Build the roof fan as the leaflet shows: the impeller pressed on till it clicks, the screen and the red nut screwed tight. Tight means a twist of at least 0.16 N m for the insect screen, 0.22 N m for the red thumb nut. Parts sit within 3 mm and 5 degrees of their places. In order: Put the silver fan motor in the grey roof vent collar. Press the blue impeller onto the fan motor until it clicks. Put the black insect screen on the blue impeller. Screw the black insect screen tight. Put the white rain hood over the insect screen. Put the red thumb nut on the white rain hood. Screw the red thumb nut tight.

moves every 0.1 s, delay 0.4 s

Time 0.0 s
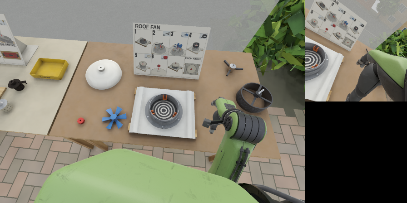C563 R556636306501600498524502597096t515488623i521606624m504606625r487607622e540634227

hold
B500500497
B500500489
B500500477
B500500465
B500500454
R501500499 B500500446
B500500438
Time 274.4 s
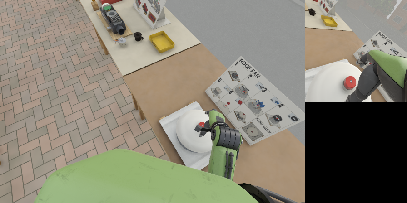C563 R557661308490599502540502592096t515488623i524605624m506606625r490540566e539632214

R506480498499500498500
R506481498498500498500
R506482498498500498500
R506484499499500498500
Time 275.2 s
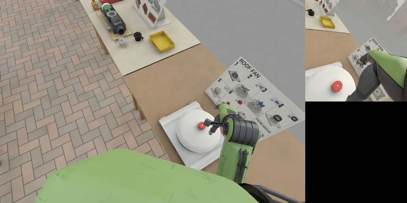C563 R562644307496600499539502592096t515488623i524605624m506606625r490540566e546633220

hold
hold
hold
hold
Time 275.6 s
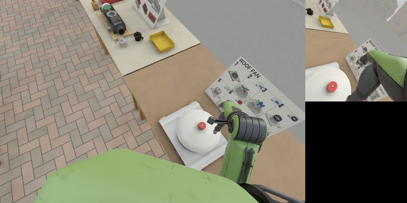C563 R564640306499600498539502592096t515488623i524605624m506606625r490540566e549633223

hold
hold
hold
hold
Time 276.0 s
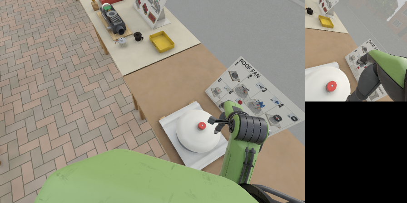C563 R564640306500600498539502592096t515488623i524605624m506606625r490540566e549633223

hold
hold
hold
hold
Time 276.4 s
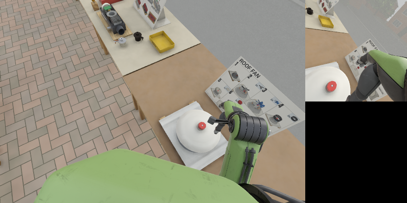C563 R564640306500600498539502592096t515488623i524605624m506606625r490540566e549633223

hold
hold
hold
hold
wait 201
done
